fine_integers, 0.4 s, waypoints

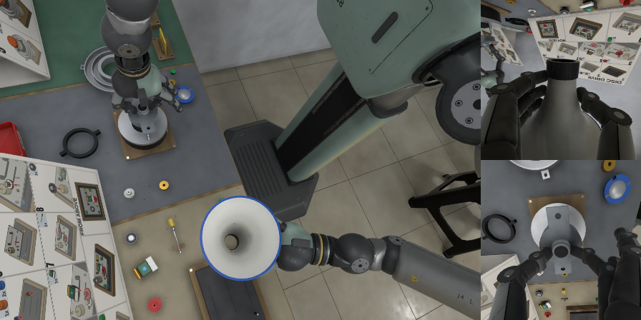R 515 -67 127, 0 0 -100, -100 0 0, 22, tips 0 -20 145, 23 80 144, 0 20 146, -23 79 145. L 427 281 174, 89 -44 -12, 45 89 3, 38, tips 0 29 145, 23 -25 146, 0 -26 146, -23 -33 146. Base. Camera 550 296 766, -30 -26 -92, -92 35 20
51518,-6672,12662,22202,-22194,-40,2226,0,-2040,14479,2303,8016,14425,0,1956,14632,-2303,7868,14467,42708,28141,17428,4186,16456,-3209,3779,0,2932,14459,2303,-2463,14620,0,-2617,14638,-2303,-3287,14612,0,0,0

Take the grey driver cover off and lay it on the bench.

43909,-3493,13743,22189,-22191,-43,672,0,-636,13978,2303,7834,14482,0,-134,13779,-2303,7741,14543,42700,28152,17445,4227,16431,-3240,2378,0,1980,14210,2303,-1967,14548,0,-1829,14444,-2303,-2778,14551,-27,-26,0
